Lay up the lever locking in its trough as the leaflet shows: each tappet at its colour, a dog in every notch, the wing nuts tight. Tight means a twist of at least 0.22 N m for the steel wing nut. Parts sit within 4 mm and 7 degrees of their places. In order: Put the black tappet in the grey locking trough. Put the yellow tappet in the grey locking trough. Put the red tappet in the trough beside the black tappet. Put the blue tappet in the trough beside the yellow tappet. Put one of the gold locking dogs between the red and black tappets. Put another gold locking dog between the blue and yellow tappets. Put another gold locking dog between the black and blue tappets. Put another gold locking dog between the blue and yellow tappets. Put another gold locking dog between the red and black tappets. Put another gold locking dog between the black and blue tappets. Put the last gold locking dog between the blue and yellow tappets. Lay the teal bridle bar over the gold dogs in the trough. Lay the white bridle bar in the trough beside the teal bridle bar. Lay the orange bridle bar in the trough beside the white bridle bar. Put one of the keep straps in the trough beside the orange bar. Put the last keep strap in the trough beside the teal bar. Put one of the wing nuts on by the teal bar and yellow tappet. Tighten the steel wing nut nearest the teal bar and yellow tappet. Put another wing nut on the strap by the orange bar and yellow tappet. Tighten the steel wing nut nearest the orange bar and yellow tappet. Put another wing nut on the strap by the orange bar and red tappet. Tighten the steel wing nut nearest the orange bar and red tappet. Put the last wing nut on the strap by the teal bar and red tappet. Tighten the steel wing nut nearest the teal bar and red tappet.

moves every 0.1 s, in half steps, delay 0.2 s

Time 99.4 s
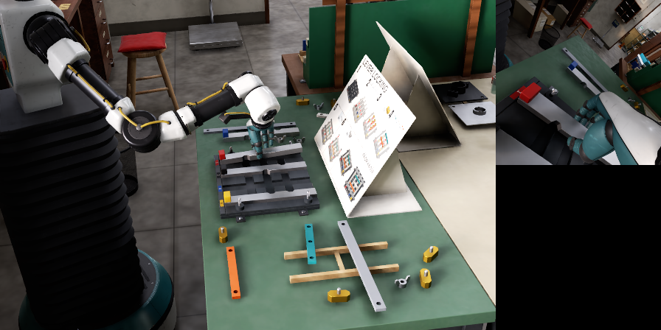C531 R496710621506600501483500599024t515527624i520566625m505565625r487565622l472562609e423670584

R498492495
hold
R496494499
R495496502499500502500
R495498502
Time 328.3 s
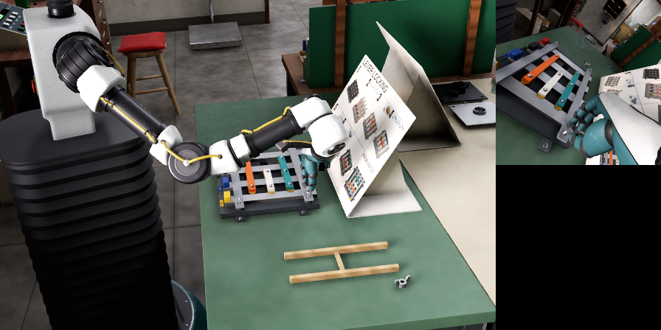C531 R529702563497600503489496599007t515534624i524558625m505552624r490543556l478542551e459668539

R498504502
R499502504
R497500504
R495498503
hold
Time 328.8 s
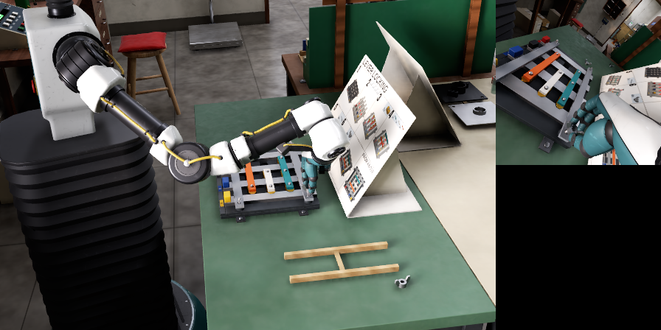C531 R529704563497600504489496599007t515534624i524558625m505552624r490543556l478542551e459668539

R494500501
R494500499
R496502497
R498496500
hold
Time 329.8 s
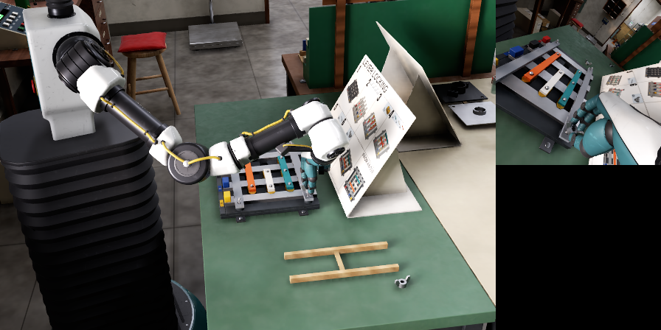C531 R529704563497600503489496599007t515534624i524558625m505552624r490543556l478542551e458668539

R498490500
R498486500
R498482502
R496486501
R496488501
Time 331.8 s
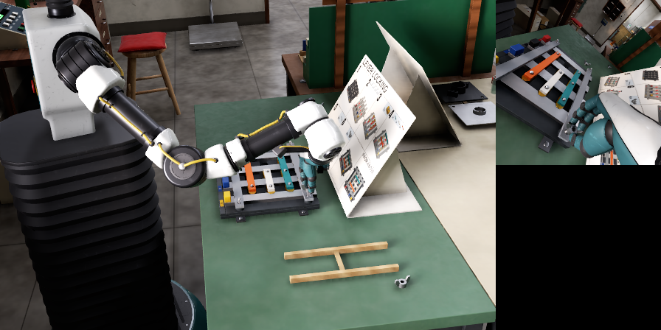C531 R529703563501600505489495599007t514534624i525557625m505553625r490543556l478542551e456669536

hold
R493500503
R494500501
R496500499
R500498498
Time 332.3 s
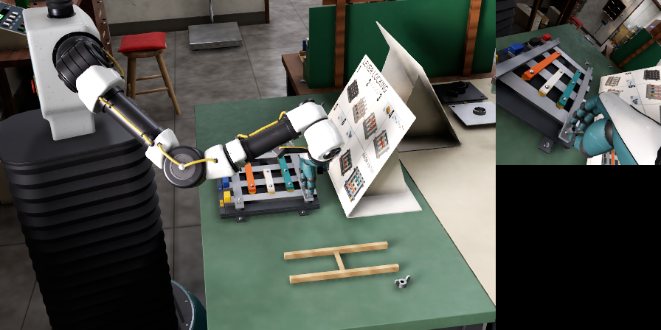C531 R528704563501600505489496599007t515533624i525557625m505553624r490543556l478542551e456669536

R500500500
R498502502
R498504502
R498506502
R498506502
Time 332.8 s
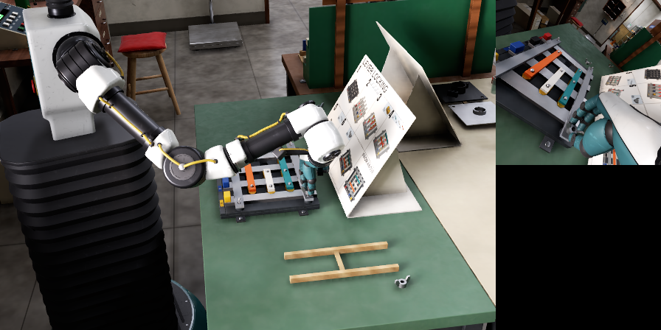C531 R529705563501600505489495599007t515533624i525558625m505553624r490543556l478542551e456670537

R498504500
R498496502
hold
hold
hold
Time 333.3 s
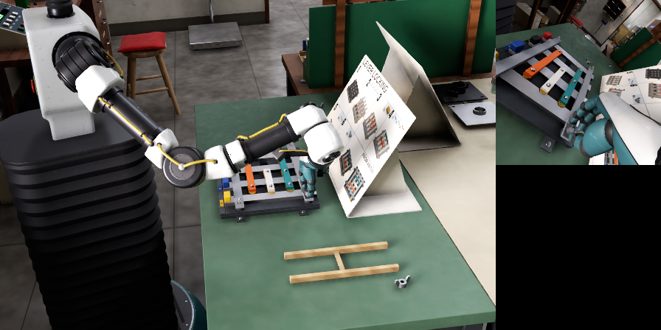C531 R529706563501600505489496599007t515533624i525558625m505553624r490543556l478542551e456670537

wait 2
R497496504t503512497i497490497m500497499
R496496509t501503499i499498499m500499499
R495496517496500501500t500499500i500502500m500502500
R491496527494500501500t500497500i501504500m500504500
R485494534494502501500t501496500i501508501m500510501r500500501l500500501
R477494536496506501500t501486499i500519501m500522501r500500503l501498503
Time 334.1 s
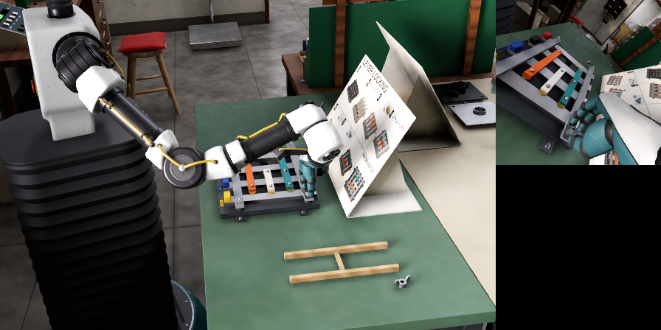C531 R528706564501600503489497599012t514528625i524558625m505553624r490543556l478542551e456670537

R475496532498506502500t503482498i499523500m500524501r500499503l501497504
R476496528500506502500t506486498m501522501r500498507l500499503
R483496525500508502500t507493498m501512500r500499504l500500502
R491496523500508500500t503497499r500500504l500500502
R502498523500508500500t500504500r500500502
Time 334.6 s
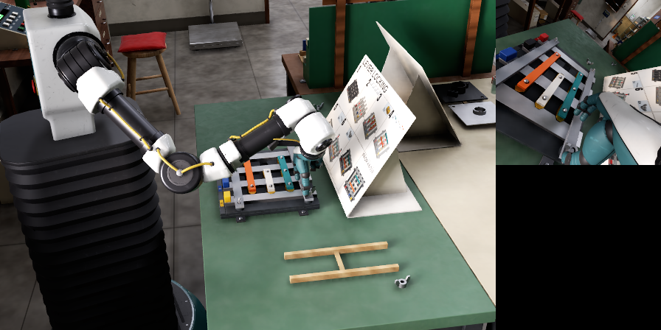C531 R524705571500600500494500600066t516502623i524584625m506583626r490541562l478540555e452675538

R506498522500508500500t500508502r500500502l500500502
R512498521500508500500t498511501r500500502
R516496520500506498500t497511501r500500502l501500502
R522496513502506498500t495512500r500499501
R525496507502506498500t492510500r500499501
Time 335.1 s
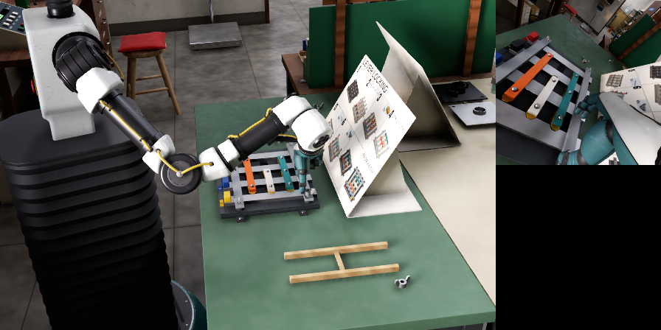C531 R526706575499600499501501600065t521504624i524584625m506584625r490541565l478540558e453676542

R527496497500506500500t490509500l500500501
R524496493500506500500t491506500
R519496485500506500500t492502500
R514496480500508498500t494498500
R507496477498508498500t496495500
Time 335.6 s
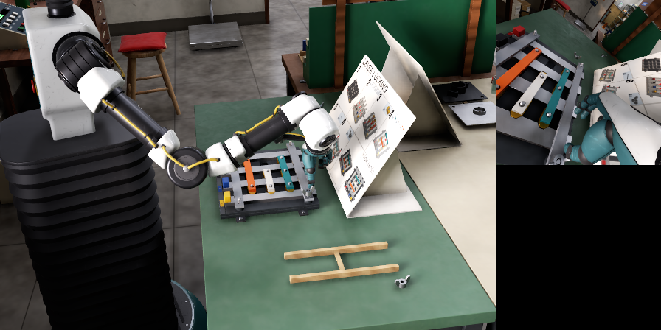C531 R531706575499600500506500600052t514517624i524584625m506584625r490540566l479539559e456674545

R499498475498506500500t498493500
R492498478500506500500t500492500
R487498481500508500500t501492500
R482498486500508498500t502492500
R477498493500506500500t503492500
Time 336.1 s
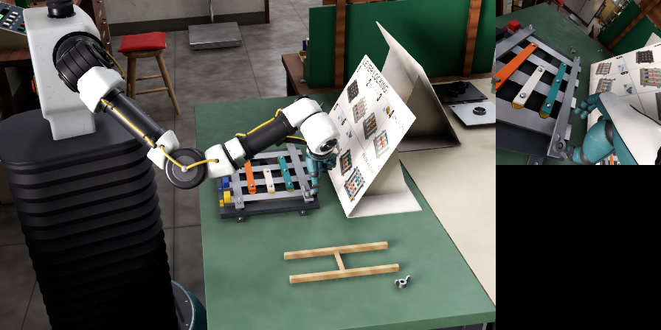C531 R532706570500600500512500599055t510514624i524584625m506584625r490540566l479539559e456673542

R476498499500506500500t504493500
R476498507500508500500t505494500
R479498512500508500500t506496500
R482496517502508500500t507498500
R487496522502508500500t507501500
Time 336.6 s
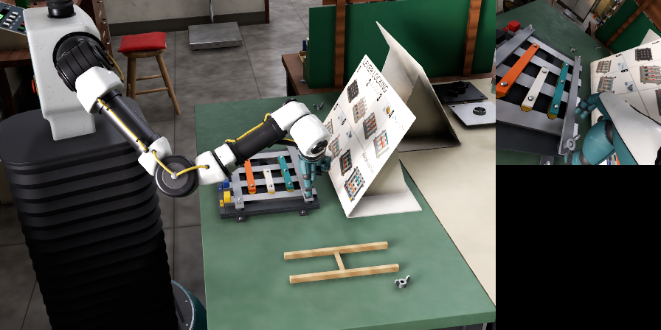C531 R528706569500600499518501598063t511506624i524584625m506584625r490540566l479539559e450675535

R495496526500508500500t507503500
R503496527500508500500t506505500
R509496526500508500500t504506500
R514496521502508500500t502508500
R519496516500506500500t500508501
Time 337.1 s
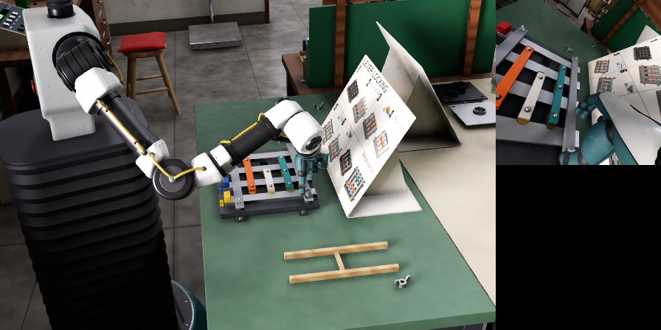C531 R527706573500600499524501597066t518503624i524584625m506584625r490540566l479539559e448677536

R522496511500506498500t497509501
R524496505500506498500t494509501
R525496495500508498500t492508500
R523496488500508500500t490506500
R518498483500506500500t490503499
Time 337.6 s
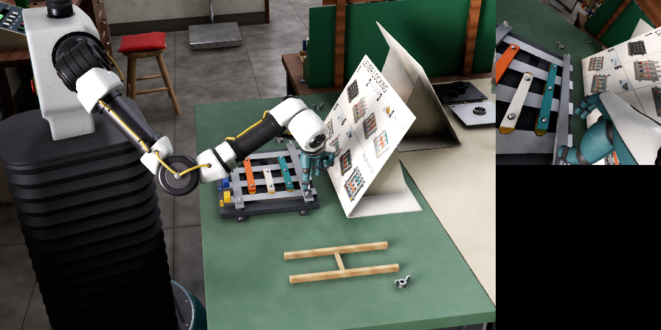C531 R532706575500600500530500595059t522510625i524584625m506584625r490540566l479539559e451677541

R510496480500506498500t490500499
R502496478500506498500t493497499
R494498478500506500500t495495500
R488498479500506500500t497493500
R483496482500508500500t499492500
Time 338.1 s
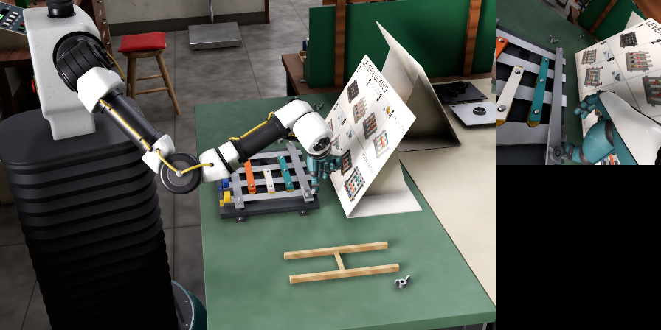C531 R535706571500600500536500593053t512516624i524584625m506584625r490540566l479539559e452676539

R480496488500508500500t501492500
R478496496500506500500t503492500
R484498501500504500500t504493500
Rt505494500
Rt506495500
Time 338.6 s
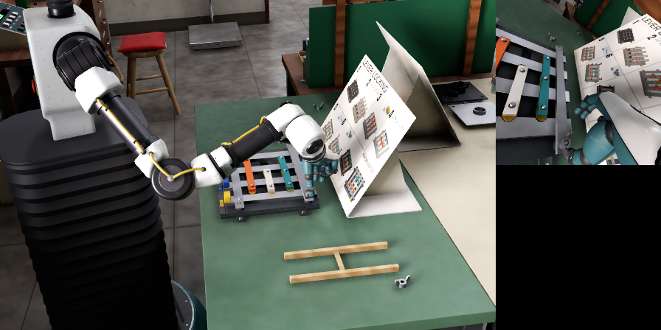C531 R532706568500600500541501591059t510510624i524584625m506584625r490540566l479539559e448676534

hold
Rt506498501
Rt505499501
R493496503500502498500t505500501
R489496506500504498500t504501500
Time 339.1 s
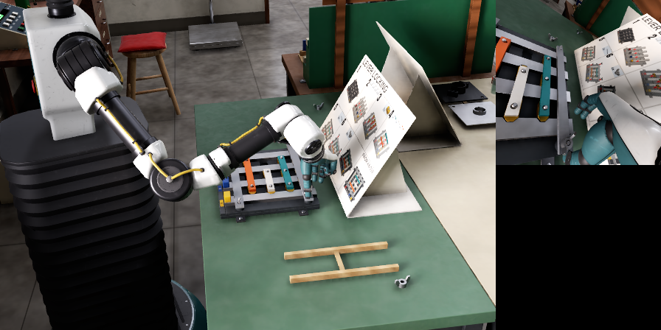C531 R531706568499600500541500591064t514506624i524584625m506584625r490540566l479539559e447676533

R484496511500506500500t504502500
R484496517500508500500t504503500
R489496522500508500500
R495496526500508500500t504504500
R503496525500508500500
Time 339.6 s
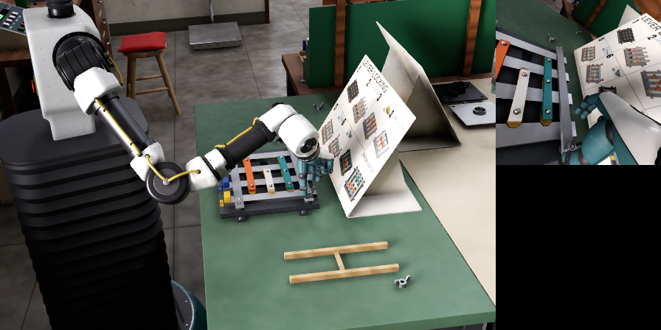C531 R529706570500600500545500590063t515506624i524584625m506584625r490540566l479539559e445677532

R510494522500508500500t503506500
R517494520500508500500t502508500
R520496514500508498500t500509500
R523496509500508498500t499509500
R525496499500508498500t497508500
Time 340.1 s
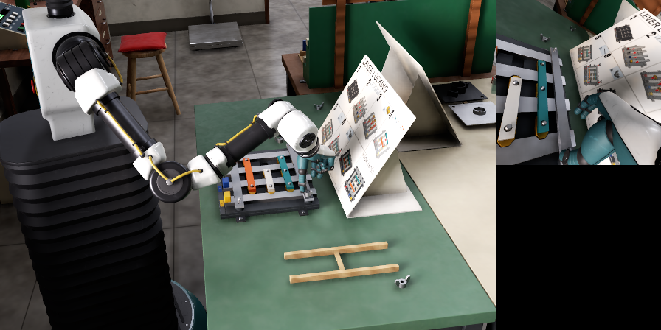C531 R531706574499600499550501587064t520505624i524584625m506584625r490540566l479539559e446679537

R524494493500508500500t495507500
R521496486500508500500t494505500
R516496483500508498500t493503500
R511496478500506498500t493500500
R501498476500506500500t494497500
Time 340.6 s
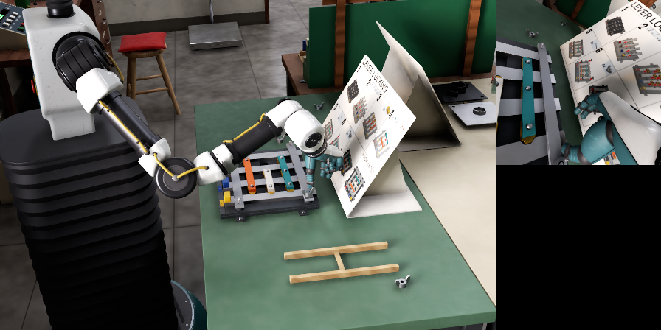C531 R536706573499600500556501583054t519515624i524584625m506584625r490540566l479539559e449679541

R494498476500506500500t495496500
R488498479500508500500t496494500
R483496482500508500500t497493499
R478496487498508500500t498492499
R477498493500506500500t500491499
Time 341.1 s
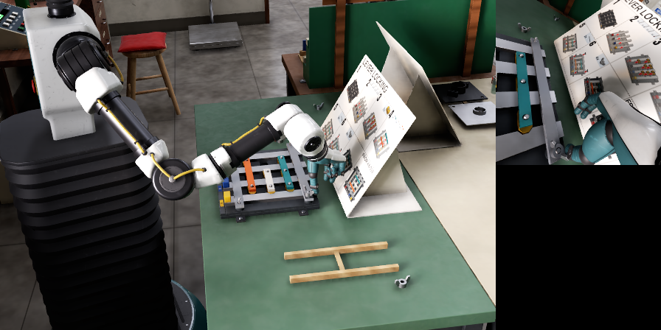C531 R536706568499600500561500579054t513515625i524584625m506584625r490540566l479539559e448678537

R475498501500506500500t501492500
R476498507500506500500t503493500
R480496516500508500500t504494501
R486496520500508500500t505496501
R493496523500508500500t506498501
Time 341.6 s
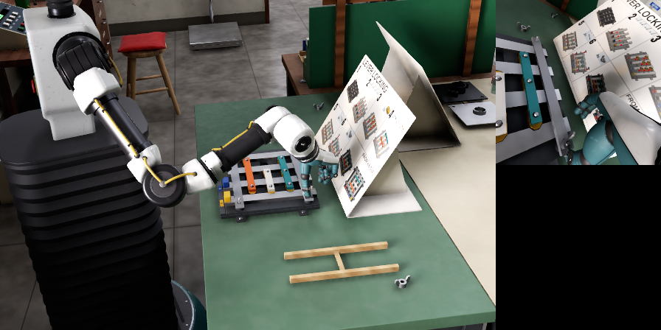C531 R532706567500600500565500576062t510508624i524584625m506584625r490540566l479539559e443678531

R499496524500508500500t507501501
R506496524500508500500t507503500
R512496521500508500500t507506500
R517496516500508500500t506508500
R520496510500508498500t504510500
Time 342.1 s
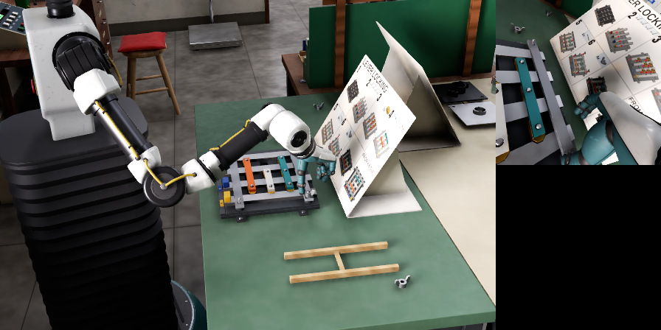C531 R532706571499600500570501572068t514501624i524584625m506584625r490540566l479539559e443681535

R524494503500506498500t501511500
R524494494500506498500t499511500
R523494488500508500500t497510500
R518496483500508500500t495508500
R512496480500508500500t493506500
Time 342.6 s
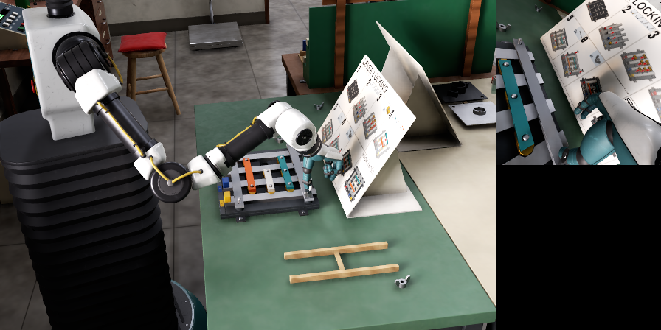C531 R537706572499600500574500567059t522510624i524584625m506584625r490540566l479539559e446681541

R505496475500506498500t492503500
R497496475498506498500t492500500
R491496476498506498500t493497500
R484498480500506500500t495495500
R481498484500506500500t496493500
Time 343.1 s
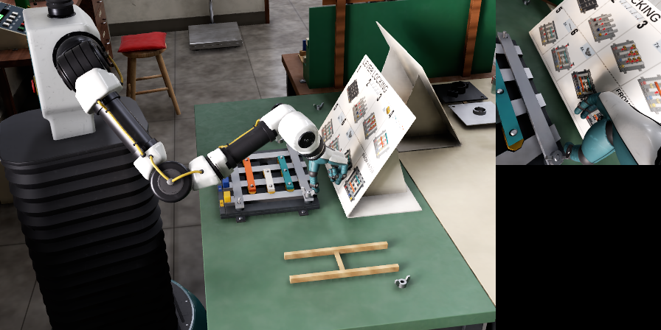C531 R539706567500600500578500562052t515517624i524584625m506584625r490540566l479539559e445680537

R477498491500508500500t497491501
R476496497500508500500t499490501
R476496506500508500500t501490500
R479496512500506500500t503492500
R484498517500506500500t504494500
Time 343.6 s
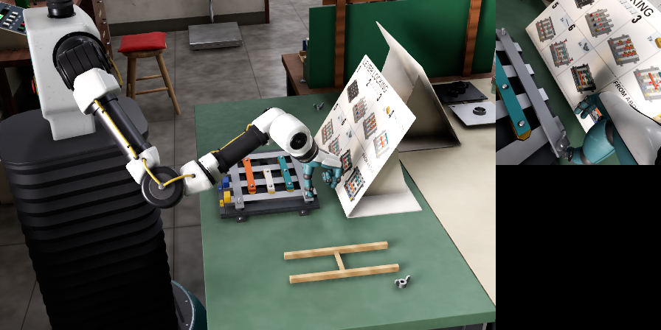C531 R534706565500600500582500557059t510510625i524584625m506584625r490540566l479539559e441680532

R490496520500508500500t505495500
R494496521t506497500
R497496514500504500500t507499500
Rt508502500
R497496504t508504500
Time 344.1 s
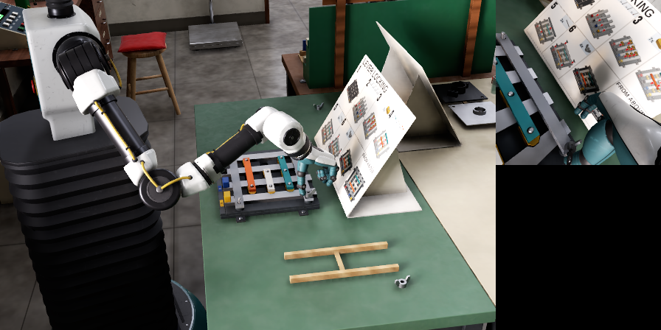C531 R533706568500600500585500553066t510504624i524584625m506584625r490540566l479539559e440683534

Rt507505500
Rt507505500
Rt507506500
R495494503t502502500i500488500m500488500
R488494498
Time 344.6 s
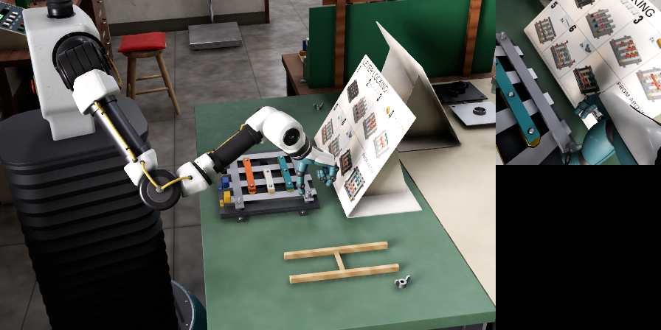C531 R532706568500600500585500553064t514505624i524584625m506584625r490540566l479539559e440683535

R482494490t500501501i500488500m500488500
R475496483i500488500m500488500
R475494481500504500500i500488500m500488500
R479496484500512500500t500505500i499500500m500500499
R488496489500522500500t501514499i499500499m500499498r500500498l500500499
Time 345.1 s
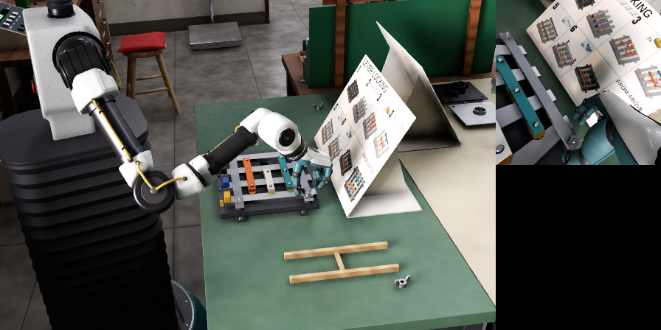C531 R529706566500600500585500553046t515507625i524568625m506568626r490540566l479539559e437682530

R495496497500534500500t500509500i500497500m500497500r499500500l500500501
R500496502500542500500t500514500i500496500m500496501r500500501
R501496504500544500500t500513500i500497500m500497501r500500501
R500498502500544500500t500514500i500498500m500501500
R500498500498544500500t500503499i500498500m500497499l501500499
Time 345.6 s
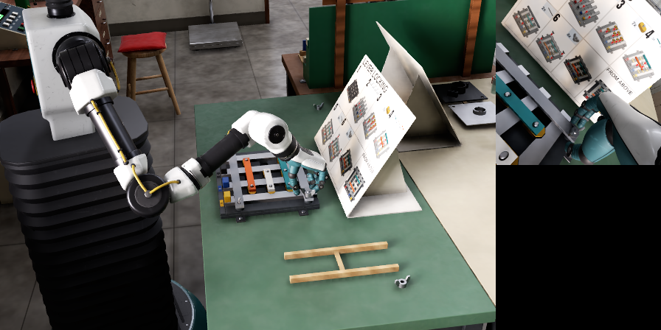C531 R528706564500600501596500527025t515523625i524562625m507563626r490540566l478539560e433685532

R500498500498544500500t501507498i499495499m499493498r500500497l501500498
R500498500498544500500t502512496i499493498m499489496l501500497
R500496500500544500500t503516495i499492497m499488495r500500497
R500496502500544500500t503516495i499492498m499487495r500500497l501500497
R498496502500544502500m499487495r500500497
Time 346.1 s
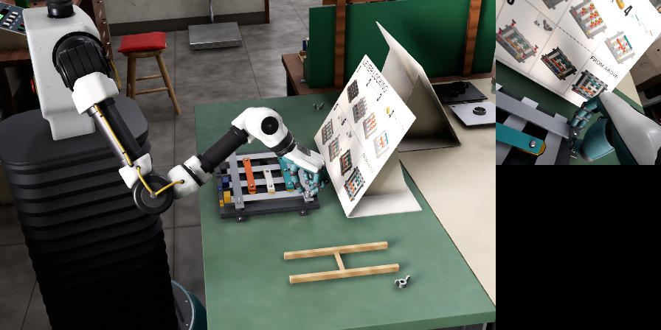C531 R528706564500600500600500495015t514529623i523556624m507562625r490540564l479539558e433690542

R498496502498546502500m499487495r500500497l500500498
R500496500498546500500i500498500m499485495r500500497l500500498
R500496500498546500500t506514496i500498499m498484494l500500498
R498496500500544500500t507512497i500499500m498487495r500501497l500501498
R498498500500546500500t507510498i500502501m498488495l500501498
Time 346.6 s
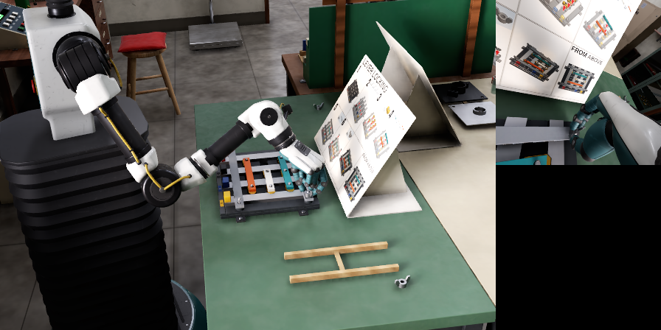C531 R528706564500600500591500459009t512531623i522550622m507561626r490540560l479540554e436693556

R498498500500540500500t508506499i501504502m499490496l500501498
R496498499500530502500t508504500i501504502m499491497r500501499
R498496502500498500500t506505500i501506502m499495498r499502499l500501499
Ri500506501m499496498r499502500l500501500
Rm499496497l500500501
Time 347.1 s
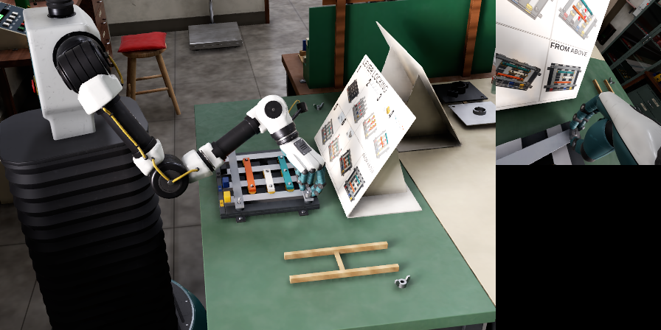C531 R529705564500600501575500434014t510528624i523553624m507562627r490541557l478541552e439693565

R496496501500502500500t505506499i500497499m499491497r500500501
hold
Rt505506499m499489498
R496498499500508500500t505504499i500499500m499491497
R496498499500518500500t505503500r500500501l501500501
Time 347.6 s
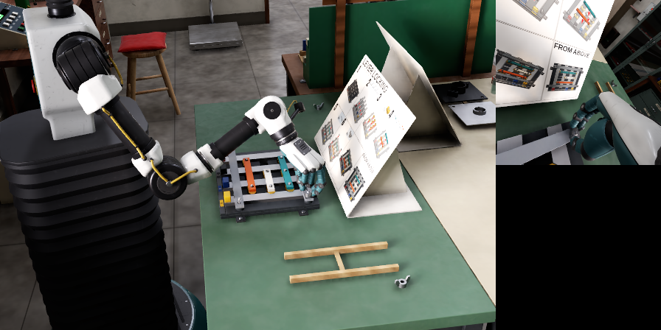C531 R529705564501600501579500439013t510529624i523554624m507561627r490542558l478541552e438693564

R496498499500524502500i500501501m499492497r500500502l501499502
R496498499500524502500t506503500i500506501m499498498r500499503
R494498499500518502500l500499502
Rm499498498r500499502l500500502
R494498499498504500500m499497498r500500502l500500502
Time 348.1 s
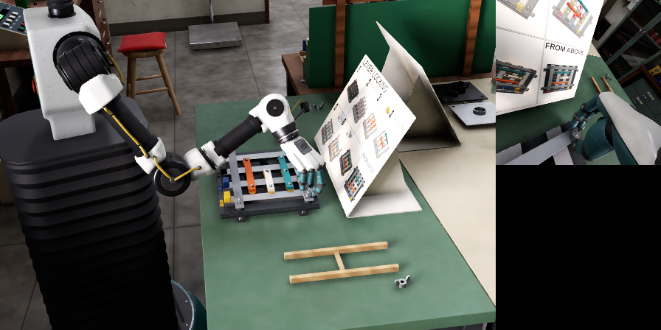C531 R529705564500600501570500428018t507528624i523557625m507563627r490541561l479540555e440692568

Rt508506499i500500499m499495497
Rt508510498i500497499m498493497r500500499l501500499
R496496499500494500500t508511498m498493497r500500498
R494496499500468500500t508506499i500502500m499497498r500500499l501500500
R494496499500442500500t508498501i500509501m499503499r500500502l500500502
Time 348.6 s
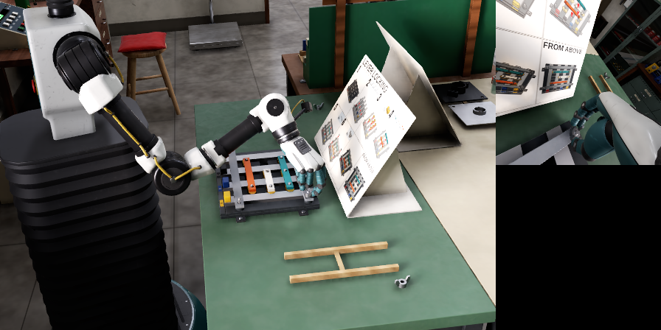C531 R529705564501600500570500429016t507530623i523557624m507563626r490541561l479540555e440692568

R494492499500430500500t507494501i501512501m499506499r500501504l500500503
R496484499500436500500m499506500
R498474502500450500500t502495501m499504500r500500502l500500502
R499462494500470500500t500498500
R502448468500496498500r500499501
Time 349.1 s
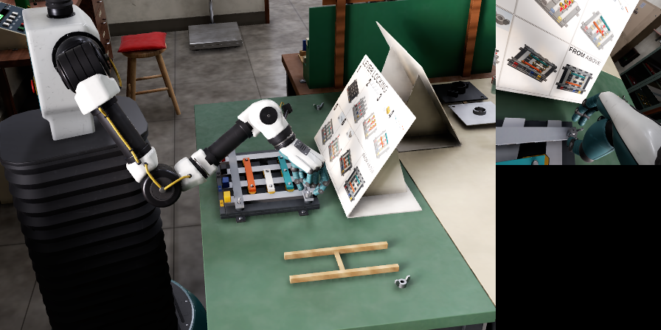C531 R528704563500600500595500469029t515525624i524569625m506569625r490542565l479540558e436692553

R507446434500520498500l500499501
R512462400500538500500r500499501
R516482381500546500500
R519494371500550500500
R519496371500550500500
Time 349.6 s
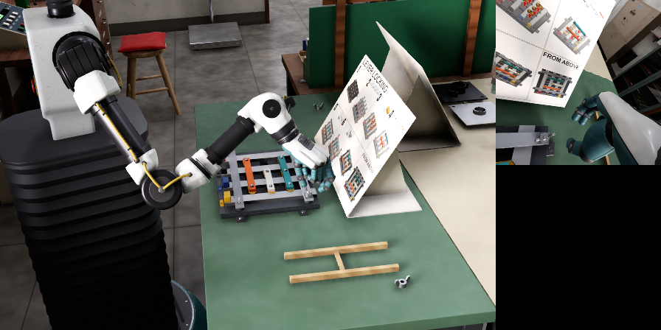C531 R531695546500600500589500455031t515524624i524569625m506570625r490540566l478539560e440684536

R519496371500550500500
R518496371498550500500
R518494369498550500500
R518494371498548500500
R518494371498548500500
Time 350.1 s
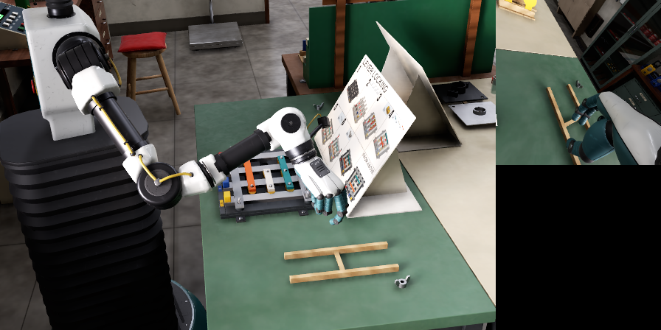C531 R535695518500600501566500425031t515524624i524569625m506570625r490540566l478539560e442674525

R517500375498548500500
R514512387498544500500
R513524403498538500500
R508520438498526500500
R503508474
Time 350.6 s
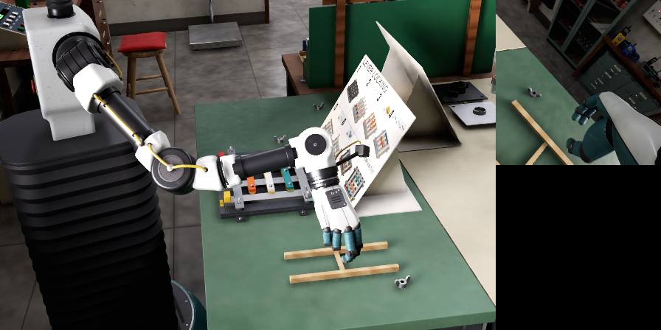C531 R540697485500600501530501405031t515524624i524569625m506570625r490540566l478539560e455664528

hold
hold
hold
hold
hold
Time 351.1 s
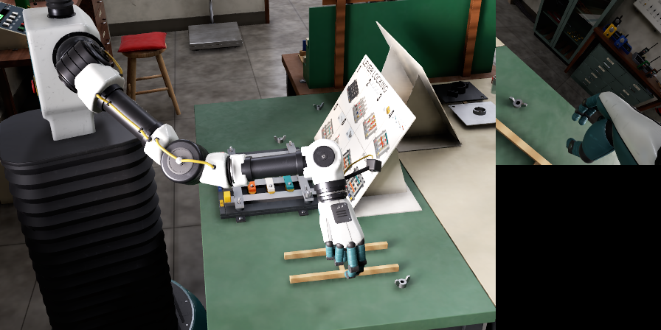C531 R541699482500600500525500403031t515524624i524569625m506570625r490540566l478539560e457662530

B502494505
B505482515
B509468527
B512459534
B513457536
B511463532
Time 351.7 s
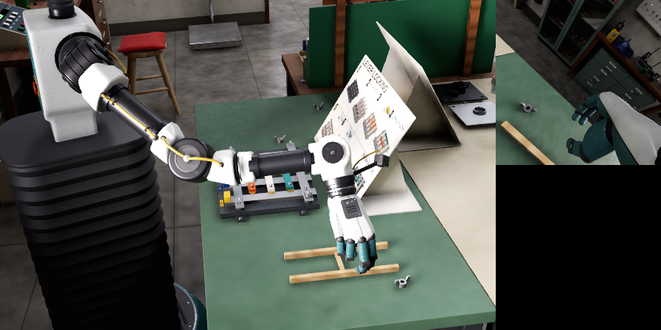C531 R549698484501600500529500404031t515524624i524569625m506570625r490540566l478539560e465662528

B508474522
B504489510
hold
hold
hold
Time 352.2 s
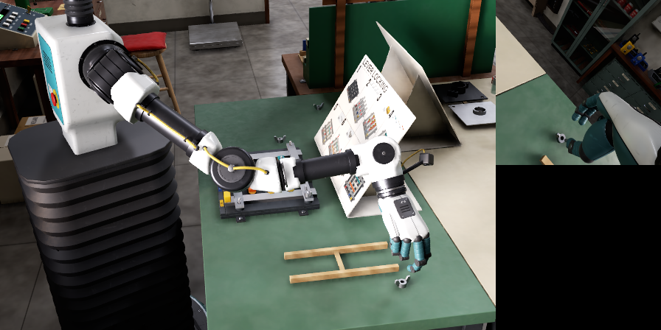C531 R573700486500600500537500407031t515524624i524569625m506570625r490540566l478539560e482663523

hold
R501504496
hold
hold
hold
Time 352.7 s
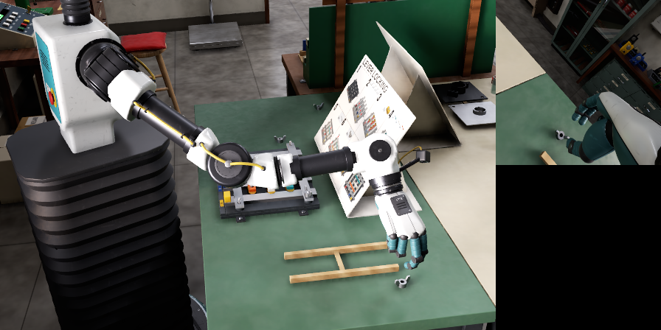C531 R571699487500600500537500407031t515524624i524569625m506570625r490540566l478539560e482662524

hold
hold
R496516501
R496536501
R494560498500498500500
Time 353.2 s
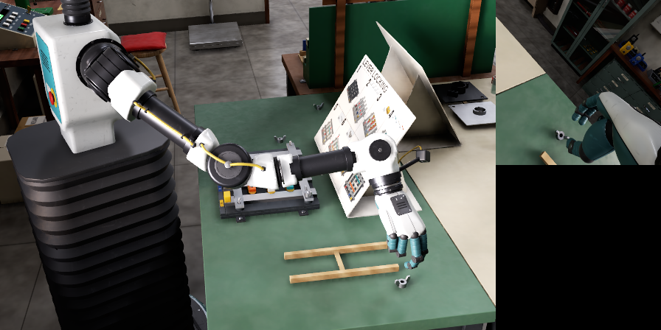C531 R571699487500600500537500407031t515524624i524569625m506570625r490540566l478539560e482663523

R494566498
R492562499500498500500
R494542500
R496520499
hold
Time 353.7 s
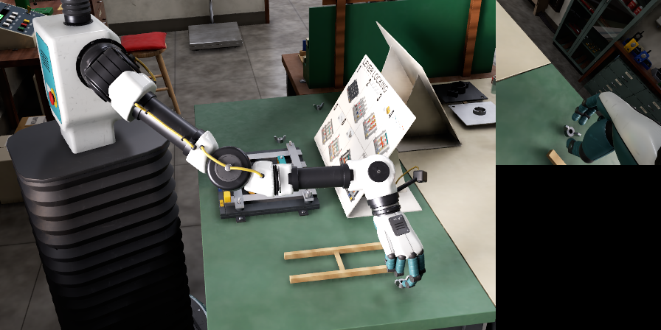C531 R571713486500600500538500408031t515524624i524569625m506570625r490540566l478539560e481666526

R497498501
hold
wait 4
R493494502
hold
hold
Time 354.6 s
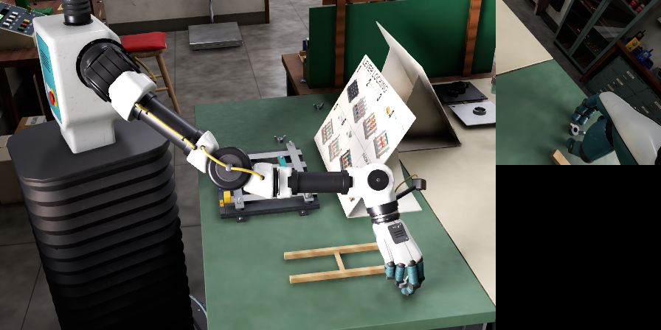C531 R571716486500600500538500408031t515524624i524569625m506570625r490540566l478539560e481666527

hold
Rt500505500i500496500m501495500
hold
Ri500496500m500495500
Rt500504500i500496500m500495500
Rt500504500i500496500m500495500
